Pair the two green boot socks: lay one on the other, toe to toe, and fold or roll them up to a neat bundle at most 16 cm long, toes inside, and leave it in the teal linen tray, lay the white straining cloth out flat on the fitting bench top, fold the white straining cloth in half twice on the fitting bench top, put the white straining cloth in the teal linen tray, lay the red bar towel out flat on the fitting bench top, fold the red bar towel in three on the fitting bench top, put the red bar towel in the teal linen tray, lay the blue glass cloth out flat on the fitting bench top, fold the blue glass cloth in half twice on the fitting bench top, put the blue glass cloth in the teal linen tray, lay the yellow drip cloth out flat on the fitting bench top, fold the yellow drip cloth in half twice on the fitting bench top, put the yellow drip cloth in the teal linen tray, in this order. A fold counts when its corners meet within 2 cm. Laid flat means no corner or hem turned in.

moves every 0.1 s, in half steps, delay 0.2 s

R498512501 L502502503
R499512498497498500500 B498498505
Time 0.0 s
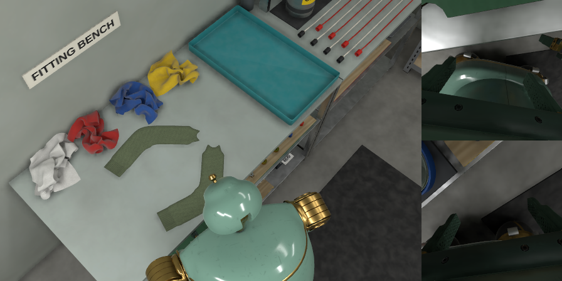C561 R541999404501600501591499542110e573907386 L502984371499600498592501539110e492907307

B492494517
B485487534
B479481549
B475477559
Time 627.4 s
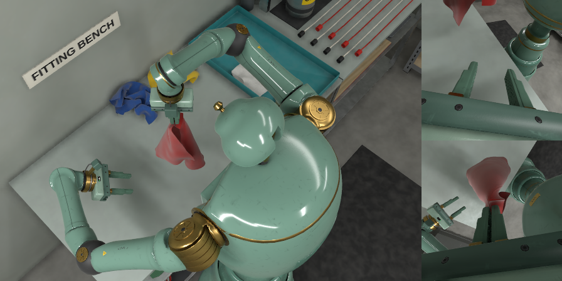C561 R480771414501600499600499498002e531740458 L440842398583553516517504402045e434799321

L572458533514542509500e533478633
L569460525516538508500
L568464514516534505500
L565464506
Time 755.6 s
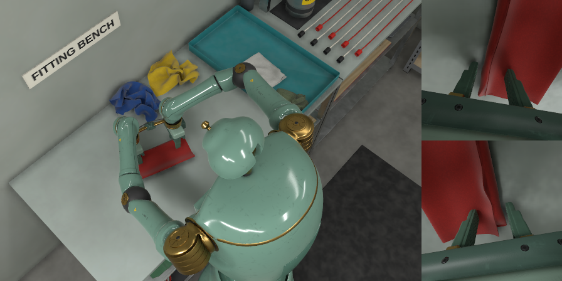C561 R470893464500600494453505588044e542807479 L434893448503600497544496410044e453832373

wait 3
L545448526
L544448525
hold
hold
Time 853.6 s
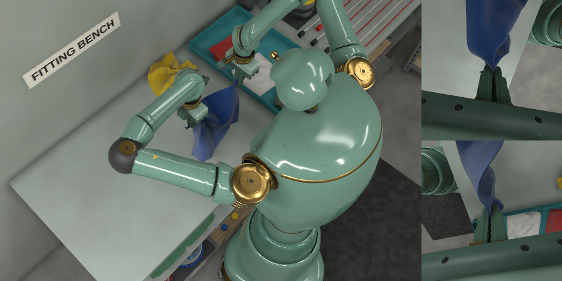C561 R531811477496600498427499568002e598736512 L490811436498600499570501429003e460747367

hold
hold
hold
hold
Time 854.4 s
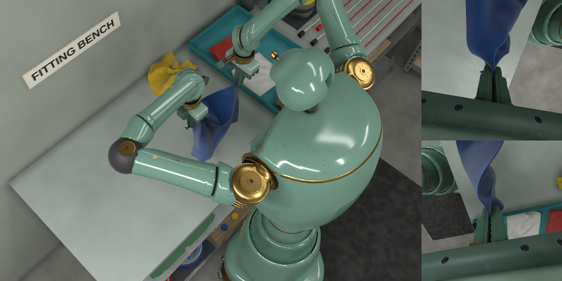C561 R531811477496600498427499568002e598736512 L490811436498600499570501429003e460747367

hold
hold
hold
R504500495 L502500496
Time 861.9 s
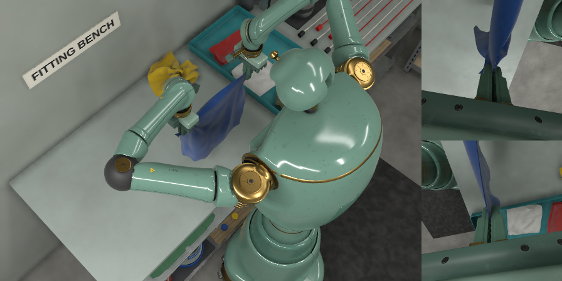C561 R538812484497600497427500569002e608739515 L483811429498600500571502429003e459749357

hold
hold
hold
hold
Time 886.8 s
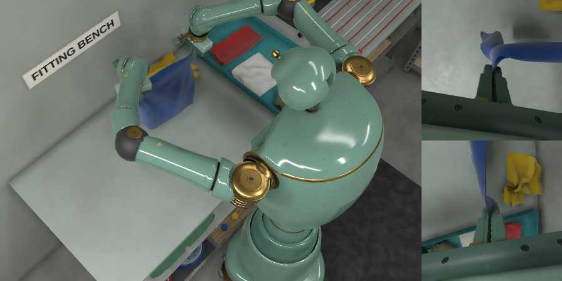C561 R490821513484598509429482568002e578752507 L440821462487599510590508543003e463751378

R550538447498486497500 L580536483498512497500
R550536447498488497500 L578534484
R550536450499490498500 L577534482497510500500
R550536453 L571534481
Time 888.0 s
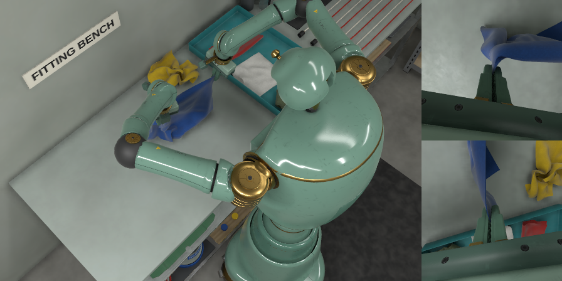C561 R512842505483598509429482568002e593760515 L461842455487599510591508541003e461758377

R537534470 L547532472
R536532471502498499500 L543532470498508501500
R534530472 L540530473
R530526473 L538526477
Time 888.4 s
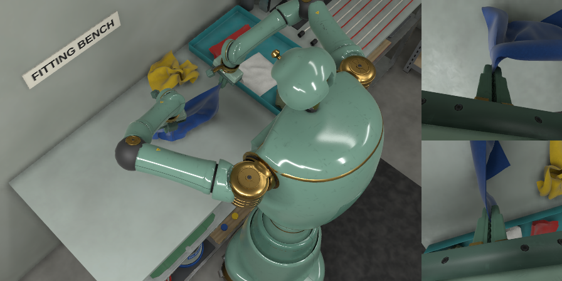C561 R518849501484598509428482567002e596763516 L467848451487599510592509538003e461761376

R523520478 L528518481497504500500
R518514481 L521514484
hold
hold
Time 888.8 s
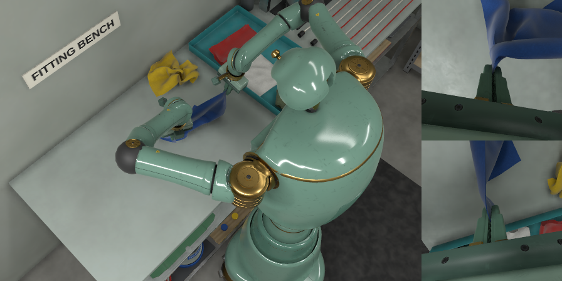C561 R523854498484598509428482567002e597766517 L472854447486599510593509536003e461764376

hold
hold
hold
hold
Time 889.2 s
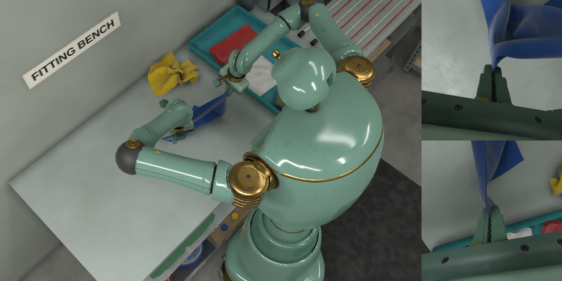C561 R523855497484598509428482567002e597766517 L473854447487599510593509535003e461764376

R507504492 L509502496
L511504494
hold
hold
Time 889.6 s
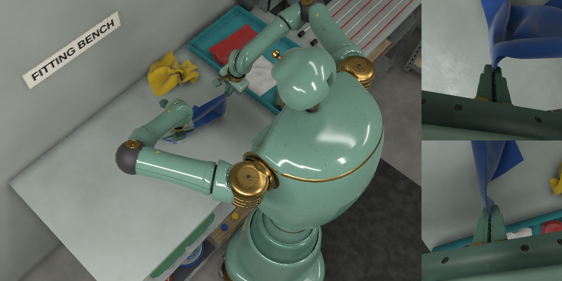C561 R523855497484598509428482567002e597766517 L473854447487599510593509535003e461764376

R505502494
hold
hold
hold
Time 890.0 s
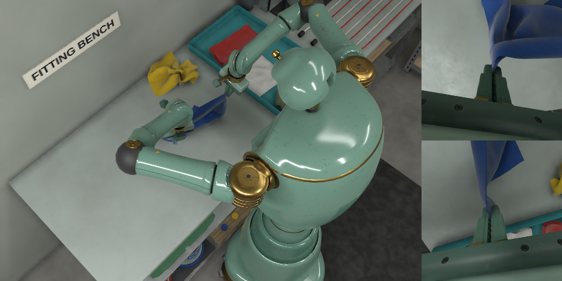C561 R523855497484598509428482567002e597767517 L473855447487599510593509535003e461764376

hold
hold
hold
hold
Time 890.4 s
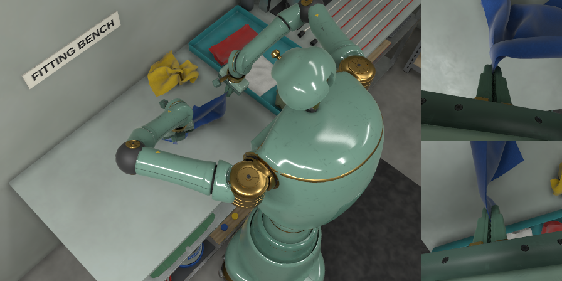C561 R523855497484598509428482567002e597767517 L473855447487599510593509535003e461764376

hold
hold
hold
hold
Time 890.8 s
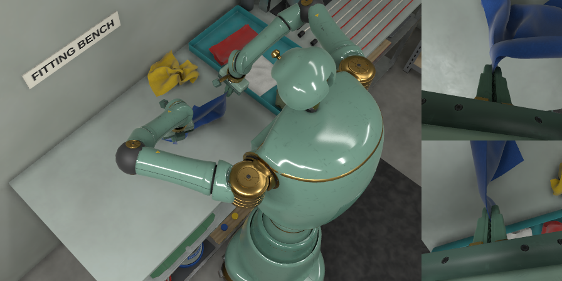C561 R523855497484598509428482567002e597767517 L473855447487599510593509535003e461764376

hold
hold
hold
hold
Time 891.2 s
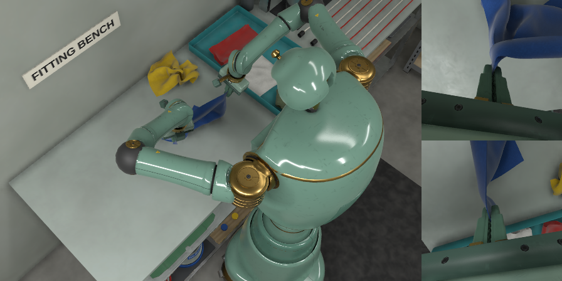C561 R523855497484598509428482567002e597767517 L473855447487599510593509535003e461764376

hold
hold
hold
hold
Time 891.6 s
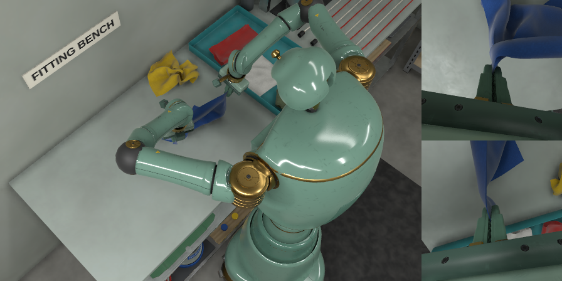C561 R523855497484598509428482567002e597767517 L473855447487599510593509535003e461764376

R508502494
R512508493 L513506490498504501500
R517514490 L518514487
R522520486502500499500e477522492 L524522482500506503500
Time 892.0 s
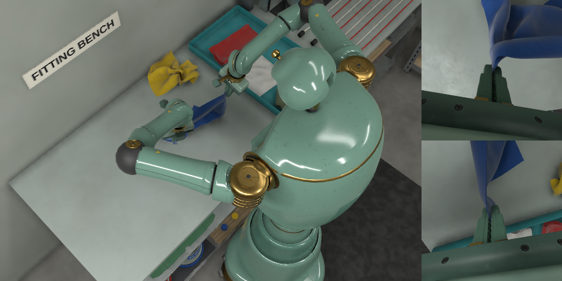C561 R523855497484598509428482567002e597767517 L473855447487599510593509535003e461764376

R528526484 L527528480500508503500
R532528483 L528532477498508501500
R537532480 L531534474497508502500
R538536477 L534534472497510502500e511530524
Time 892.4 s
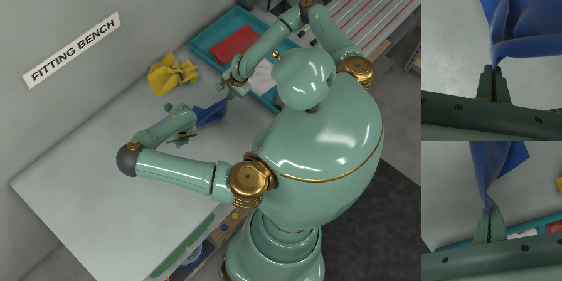C561 R526859495484598509428482567002e597768517 L476859444486598510594510531003e461767375

R536536475 L534534472497510502500
R534536472 L531534472498510501500
R534536472 L533536468498510501500
R536532471 L532534469497508502500
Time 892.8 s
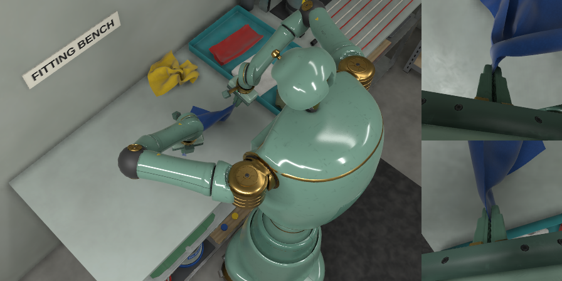C561 R532865491484598509428482567002e599773517 L482865439486599510596511525003e461771376

R537530472 L529532468497508502500
R537530472 L529530468497510502500
R537532472 L530530467497512502500
R537534472 L533530468497512502500
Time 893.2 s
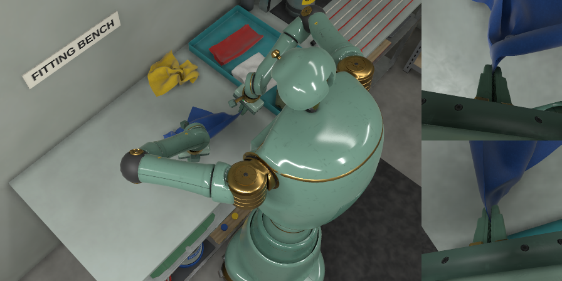C561 R538872485484598510428482567002e601778516 L488872434486599510598511519003e462777375

R538536471 L535530466497512502500
R537534470 L535528466497510502500
R539532468 L535528466497510502500
R536530471 L535526466497510502500e509534496
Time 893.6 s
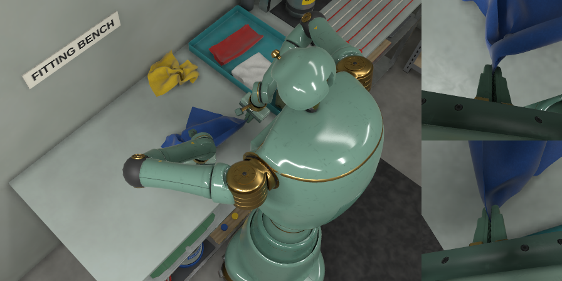C561 R544878480484598510428482567002e602784515 L493878428486598511599513510003e463782374

R530526473 L532526469498510501500
R525520476 L525522474498508501500
R520516483500500500500 L517516480
R516510491 L512510486
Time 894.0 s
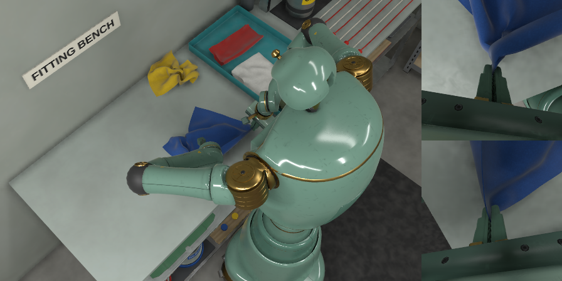C561 R550884475484598510429482567002e604790514 L499883422486598511599513503003e464790371

L508506491498502501500
hold
hold
hold
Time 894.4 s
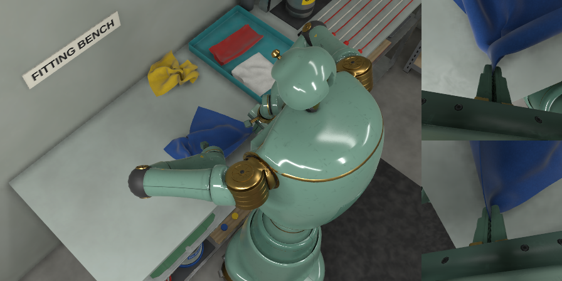C561 R552885473483598509429481568002e605792513 L501885420486598511599514501003e465792371

hold
R509506496
R511506494 L507504492
hold
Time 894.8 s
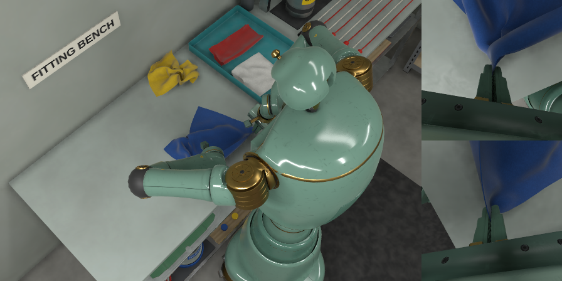C561 R552885473483598509429482568002e605792513 L501885420486598511599514501003e465792371

hold
hold
hold
hold
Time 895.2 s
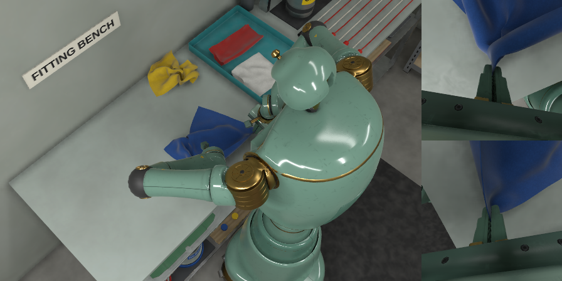C561 R552885473483598509429481568002e605793513 L501885420486598511599514501003e465792370

hold
hold
R510508493 L508508494497502502500
R513512490 L510512490
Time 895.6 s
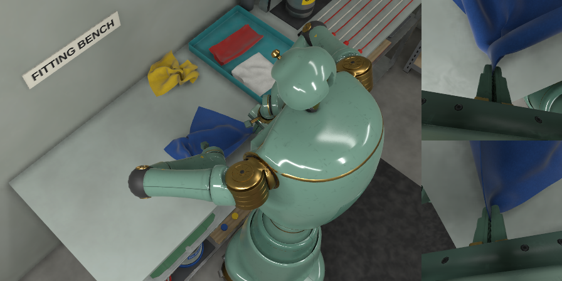C561 R552885473483598509429481568002e605793513 L501885420486598511599514501003e465792370

R515516486 L513514488497504502500
R516518485500498497500 L514516485497506502500
R518518484e474498495 L514520485497506502500
R519518486 L514520485
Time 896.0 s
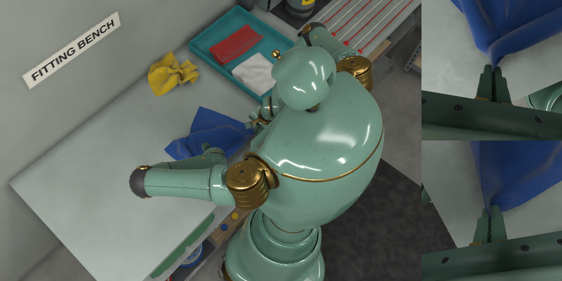C561 R553887472483598509429482568002e605794513 L502887419486598511599514500003e466793371

R517516490 L512516486498504501500
R514514492 L510512490498504501500e502504506
L508510491
R509506496
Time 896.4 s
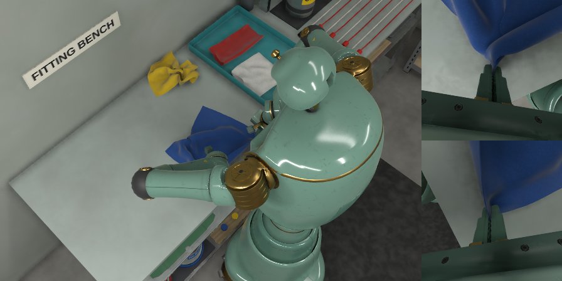C561 R555890469484598509428482567002e604796512 L504890418486598511599515497003e467796371

hold
hold
hold
R511506494499500496515 L507502492497502500514
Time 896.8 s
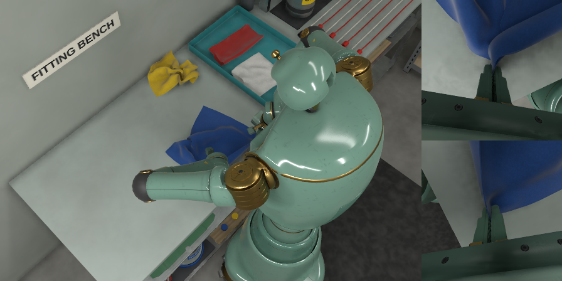C561 R555890469484598509428482567002e604797511 L504891417486598510599515496003e467797370

R514506495499500496521 L508502491496502498520
R514506495499498496500 L510502490494502499500
R515504494498498494511 L510502490494500499511
R514504492496500495500 L512502489495500496500
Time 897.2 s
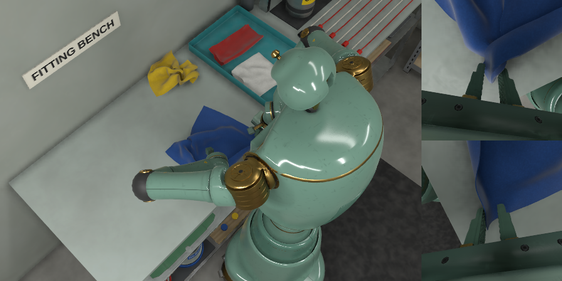C561 R556891469485599508428483568023e604797511 L504890417487599510599514495023e467797370

R514504492496500495500 L512502489495500496500
R512504493
L507504492
hold
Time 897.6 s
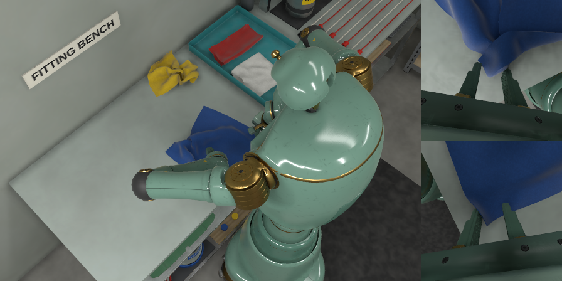C561 R557891468488599506428487568034e604796512 L506890416489599507599511495034e467796371

hold
hold
hold
R517498492499498496507 L510498487497504500507
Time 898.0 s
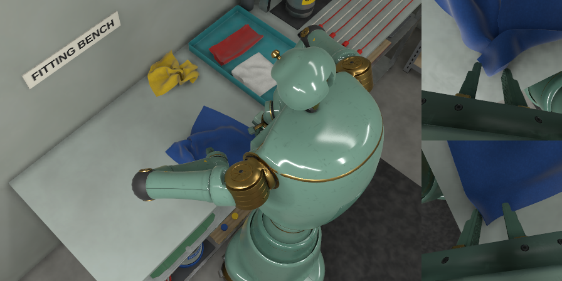C561 R558891468488599506428488568034e604796512 L506890416489599507599511495034e467796370

R522492489496498495512 L513492480495506496512
R522484489496500495500 L513482480493510498500
R518474491496500495500 L508474484493512498500
R512464496 L503464490493516498500
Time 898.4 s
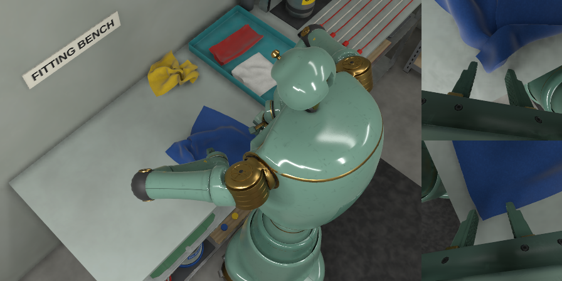C561 R559889467490599504427490568046e605795512 L507889414491599506599510493046e466796370

R506458501499498496500 L498456494494518499500
R504454505498498494500 L495452496496518501500
R504452505498500494505 L492454496494518499505
R502454506 L492456499494520499500
